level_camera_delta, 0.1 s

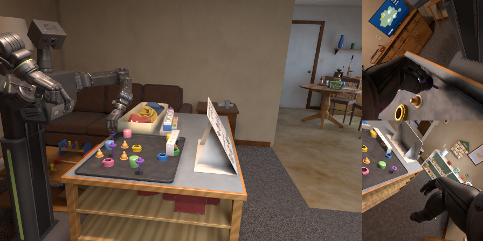R -376 188 729, 0 100 0, 98 0 18, 56, tips 13 5 105, 20 74 105, 5 74 105, -9 34 55, -18 33 50. L -359 439 1298, 0 100 0, 48 0 88, 7, tips 12 -29 105, 20 -47 106, 5 -51 105, -9 -34 54, -18 -33 49. Base. Camera 521, 1 27 96, 100 -4 0

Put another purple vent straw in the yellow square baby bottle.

R500500500500500500501t500500500i500500500r500500500l500500500 L501491500500500500493t502487496i498507498m500507497r500500499l501500499 B500500500
